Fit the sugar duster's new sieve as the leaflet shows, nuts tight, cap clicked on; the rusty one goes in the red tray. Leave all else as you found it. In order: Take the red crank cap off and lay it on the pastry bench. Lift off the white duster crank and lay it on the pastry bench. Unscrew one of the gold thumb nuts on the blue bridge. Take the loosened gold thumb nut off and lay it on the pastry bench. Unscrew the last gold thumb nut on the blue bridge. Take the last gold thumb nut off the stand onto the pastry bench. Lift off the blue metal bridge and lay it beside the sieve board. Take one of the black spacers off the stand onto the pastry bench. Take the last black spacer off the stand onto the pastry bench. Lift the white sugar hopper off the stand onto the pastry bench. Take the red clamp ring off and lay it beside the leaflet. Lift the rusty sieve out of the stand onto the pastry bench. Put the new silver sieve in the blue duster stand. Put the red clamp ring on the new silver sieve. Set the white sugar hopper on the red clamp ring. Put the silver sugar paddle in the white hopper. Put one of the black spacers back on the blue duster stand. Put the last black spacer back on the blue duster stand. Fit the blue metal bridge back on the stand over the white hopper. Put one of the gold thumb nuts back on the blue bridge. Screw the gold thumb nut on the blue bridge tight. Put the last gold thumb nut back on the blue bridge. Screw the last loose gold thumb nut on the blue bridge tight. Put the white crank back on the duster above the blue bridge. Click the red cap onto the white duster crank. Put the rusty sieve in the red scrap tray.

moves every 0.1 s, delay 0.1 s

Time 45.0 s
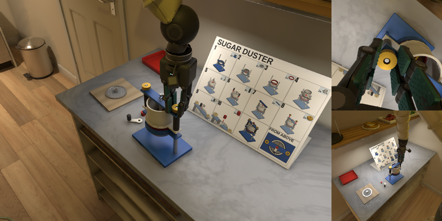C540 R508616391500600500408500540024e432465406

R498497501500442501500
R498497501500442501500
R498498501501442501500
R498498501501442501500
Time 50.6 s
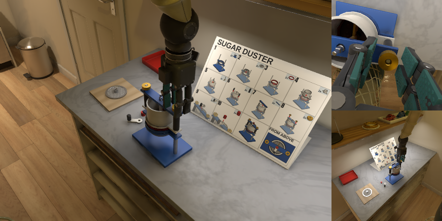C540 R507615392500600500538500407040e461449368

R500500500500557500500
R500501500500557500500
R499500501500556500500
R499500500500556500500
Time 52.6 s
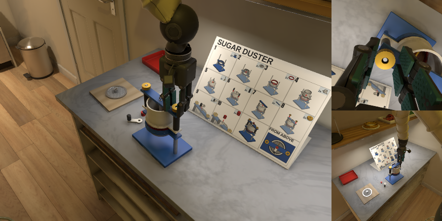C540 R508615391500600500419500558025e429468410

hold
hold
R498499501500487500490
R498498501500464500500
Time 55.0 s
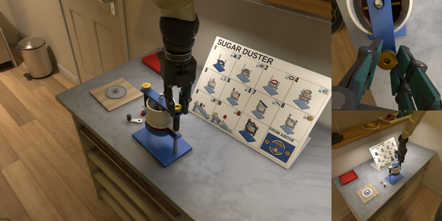C540 R508615391501600499593500537024e480450344

R497497502500441501500
R497497502500442501500
R497497502500442501500
R497497501500442501500
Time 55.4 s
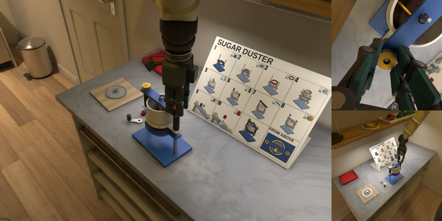C540 R508615391501600500522500598024e495459323

R497497501500442501500
R497497501500441501500
R497497501500443501500
R498499501500447501500e523530470
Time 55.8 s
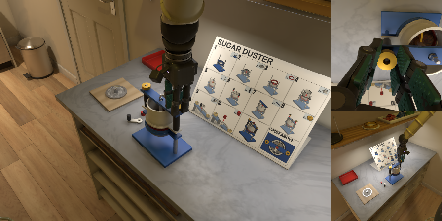C540 R508615391501600500439500579024e507470307

R498498501500456500500e514520481
R498495501500475500500e501502495
R498492501e491488505
R498490501e487483508
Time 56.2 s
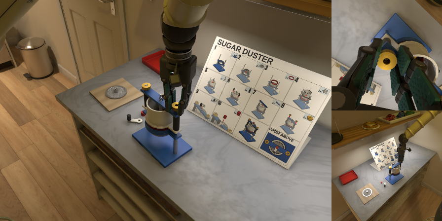C540 R508613391500600500408500539024e508473304

R499490501e487485507
Re492491504
hold
hold
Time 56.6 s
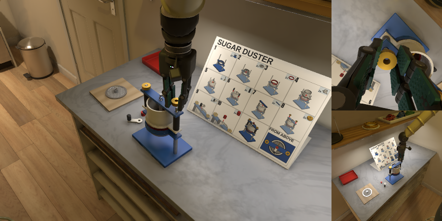C540 R507610392500600500408500539024e505468306

R499499500
hold
hold
R499499499
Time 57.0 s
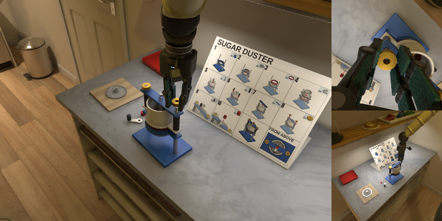C540 R507610391500600500408500539024e505468305

R499499499
R499499500
hold
hold
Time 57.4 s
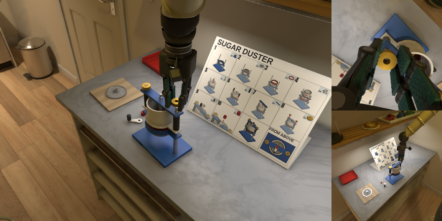C540 R507610391500600500408500539024e505468305

R498496491500512500500e480478512
R497495480500526500500e463461521
R495497473500538500500e461463520
R493503470500546500500
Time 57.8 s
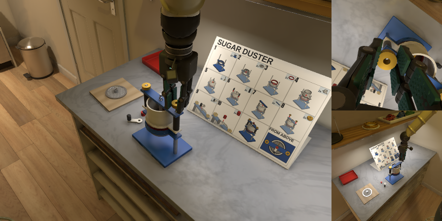C540 R507610387500600501417500556024e497459310

R496511473499549500500
R499518477499549500500
R501523483500550500500
R500523486500549500500
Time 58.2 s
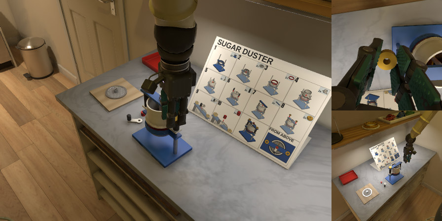C540 R505615375500600500483500599024e484450328

R499523488500549500500
R498524491500550500500
R499526494500550500500
R499526495500549500500
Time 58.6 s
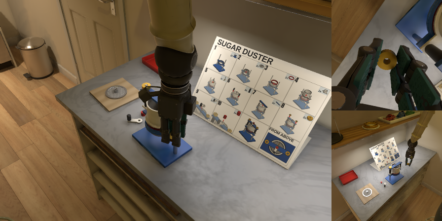C540 R505626370500600500556500583024e484454347

R499525495500549500500
R499525495500550500500
R499526496500549500500
R499527497500549500500
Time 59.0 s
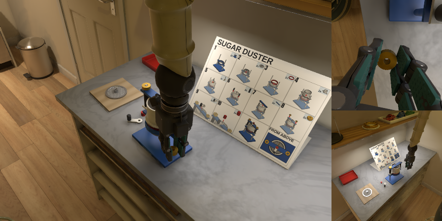C540 R505636368500600500595500531024e487460356

R499529498500549500500
R499530499500549500500
R499530499500548500500
R498531499501547500500
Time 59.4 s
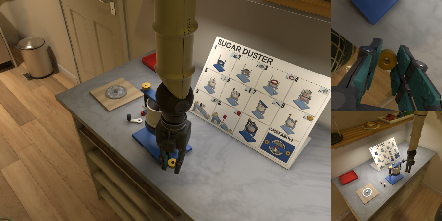C540 R504651367500600500586500449024e498475364

R499527499501537500500
R499521499500525500500
R499514500500513500500
R499509501
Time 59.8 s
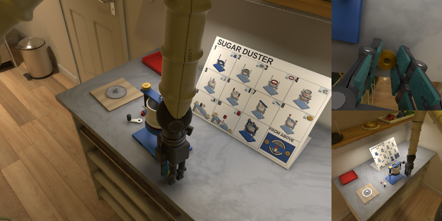C540 R504662367500600500552500414024e506485363

R499504500
hold
hold
hold
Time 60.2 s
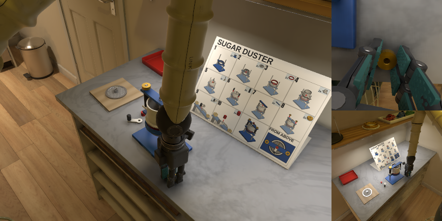C540 R504664367500600500551500414024e507486363

hold
hold
R501500500
hold
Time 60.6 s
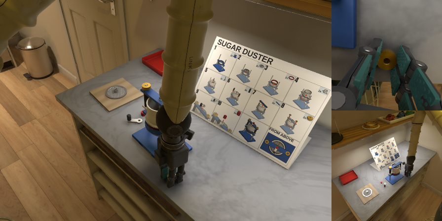C540 R504664367500600500551500414024e507486363

R500500501
hold
hold
R499499500500500499520
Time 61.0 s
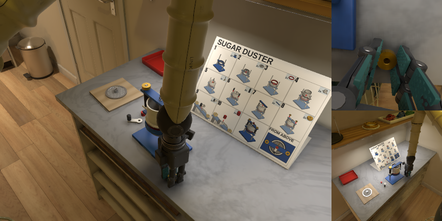C540 R505664367500600500551500414024e507486363

hold
R500500500500500500500
R500500500
hold
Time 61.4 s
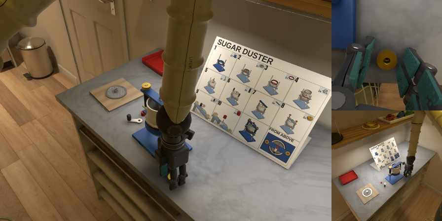C540 R505664367500600500551500414044e507486363

hold
hold
Re497500506
hold
Re496500507
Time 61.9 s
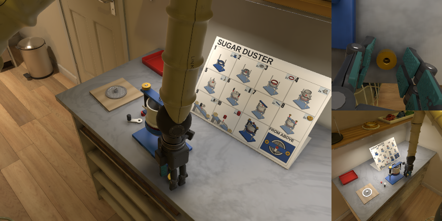C540 R505664367500600500551500414044e507486364

hold
Re496500507
hold
Re496500507
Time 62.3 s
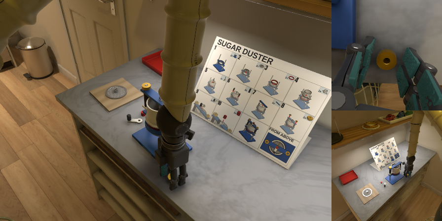C540 R505664367500600500551500414044e505486367

hold
Re496500507
hold
Re496500507
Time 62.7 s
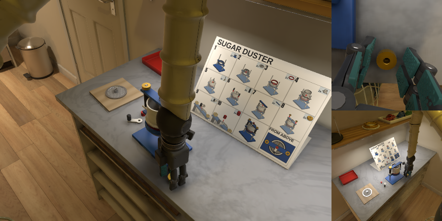C540 R505664367500600500551500414044e503486370

R499497500500501500500
R499488500500502500500
R499477501500508500500
R499470501500524500500
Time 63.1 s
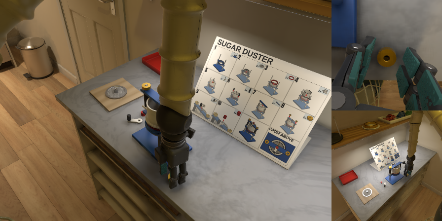C540 R505659367500600500546500411044e501481368

R499466501500539500500
R499467502500547500500
R500469503500549500500
R499470504500550500500
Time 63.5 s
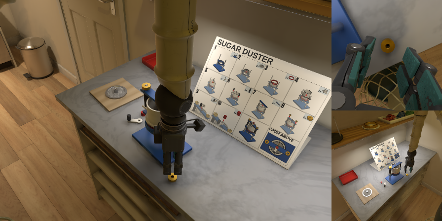C540 R505645368500600500482501402044e493468361

R497470505500550501500e474474496
R497470506500549501500e471476500
R496472507500549500500e468478505
R496474509499550500500e465480511
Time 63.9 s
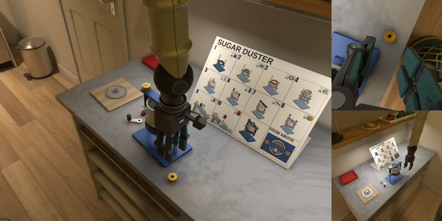C540 R503632371500600501419501441044e480457361

R496474510499550500500e462482517
R495475512500549500500e457485523
R493476514500550500500e452489529
R492477516500549500500e448494535
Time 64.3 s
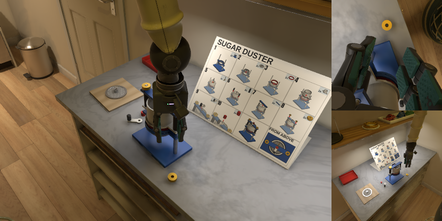C540 R501622376500600500401500513044e461450371

R492478519500549500500
R491481521500549500500
R490482524500550500500
R488484530501550500500e433519546
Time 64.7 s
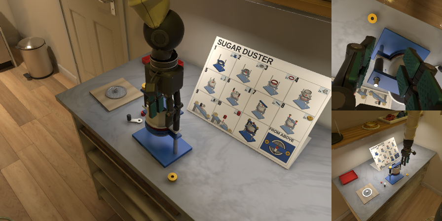C540 R498613385500600500437500578044e434453391

R485486535501545500500e439520537
R482490540500528501500e451515524
R482494544500510501500e464508512
R482499546e479502503
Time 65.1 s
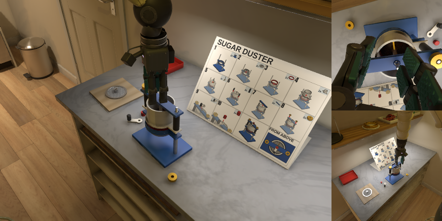C540 R491608402500600500477500597044e412460403

R483502544e492497498
R486504535e500496497
R490505524e500499499
R495503512e501500500
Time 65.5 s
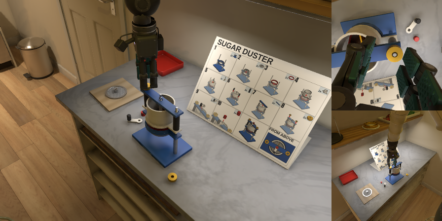C540 R485610418500600500476500597044e409460404

Re501499499
hold
hold
R499500500
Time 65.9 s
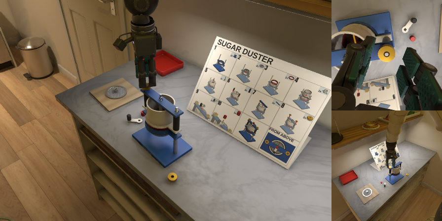C540 R485610419500600500476500597044e409460404

hold
hold
R500500500
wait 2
R499501500
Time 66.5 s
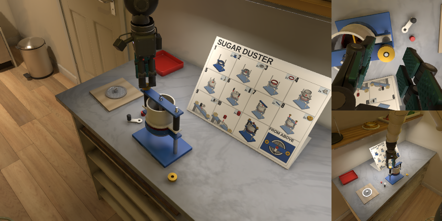C540 R484610419500600500476500597044e409460404

R499507500
R500513500
R501515500
R501513500
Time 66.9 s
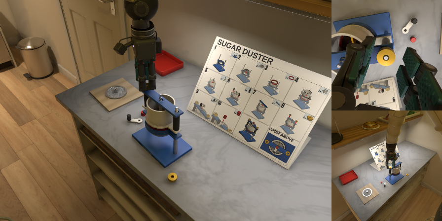C540 R485615419500600500476500597044e412462406

hold
R499501500
hold
hold
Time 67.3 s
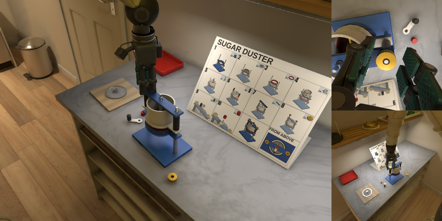C540 R484616419500600500476500597044e414462406

hold
hold
R500499500
R501499500
hold
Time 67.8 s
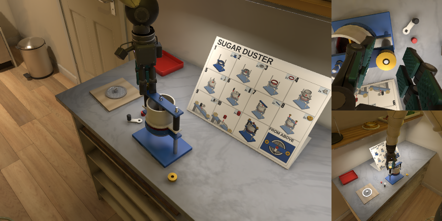C540 R485616419500600500476500597044e414462406

hold
hold
R499499499500500499473
hold
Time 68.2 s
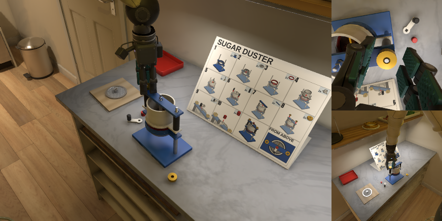C540 R485616419500600500476500597044e413462406

R499500500
hold
R500500500500496501500
R500500500500476500500e519490489
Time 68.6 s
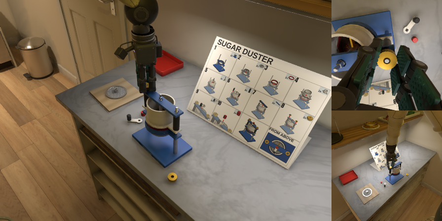C540 R485616419501600500476500597025e414462406

R500500500500454500490
R500501500500444500500e539481473
R500500500500442501500
R500499500500442501500
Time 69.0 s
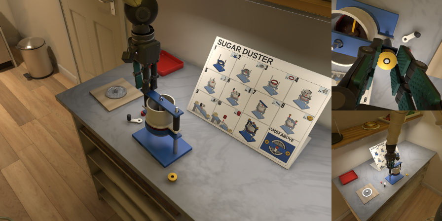C540 R485616419501600500428501570024e424457399

R500498500500443500500
R500498500500443500500e538489473
R500498500500443501500
R500498500500443501500
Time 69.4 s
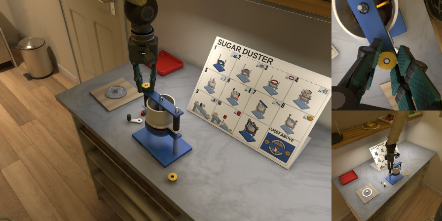C540 R484616419501600500402501479024e442451385

R500498500500443501500
R500498500500443501500
R500498500500443501500
R500498500500443500500e532501476
